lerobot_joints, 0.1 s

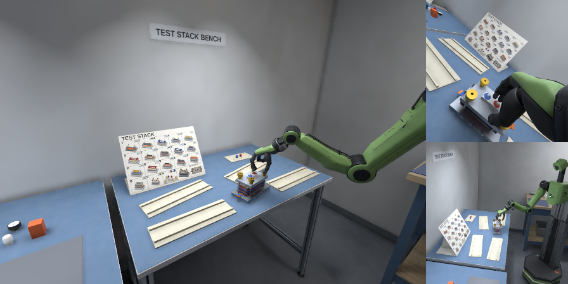R joints 23 10 96 -80 18, 605 -244 138, 7 2 -100, 95 -31 6, 36, tips 15 21 125, 24 72 125, 7 72 125, -10 40 66. Torso joints 790. Base. Camera 539 613 559, 31 -89 -32, -94 -33 1
{"j1.pos": 22.5, "j2.pos": 10.2, "j3.pos": 96.2, "j4.pos": -79.6, "j5.pos": 18.5, "grip.pos": 37, "thumb_x.pos": 14.6, "thumb_y.pos": 21.4, "thumb_z.pos": 124.5, "index_x.pos": 23.7, "index_y.pos": 72.3, "index_z.pos": 125.4, "middle_x.pos": 6.6, "middle_y.pos": 72.2, "middle_z.pos": 125.5, "ring_x.pos": -9.8, "ring_y.pos": 40.5, "ring_z.pos": 65.8, "t1.pos": 789.6, "forward.pos": 0.0, "left.pos": 0.0, "turn_left.pos": 0.0}

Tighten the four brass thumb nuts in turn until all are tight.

{"j1.pos": 24.7, "j2.pos": 6.7, "j3.pos": 93.6, "j4.pos": -78.5, "j5.pos": 1.7, "grip.pos": 37, "thumb_x.pos": 14.2, "thumb_y.pos": 21.2, "thumb_z.pos": 124.8, "index_x.pos": 23.7, "index_y.pos": 72.3, "index_z.pos": 125.4, "middle_x.pos": 6.6, "middle_y.pos": 72.1, "middle_z.pos": 125.5, "ring_x.pos": -9.8, "ring_y.pos": 40.8, "ring_z.pos": 65.7, "t1.pos": 789.6, "forward.pos": 0.0, "left.pos": 0.0, "turn_left.pos": 0.0}
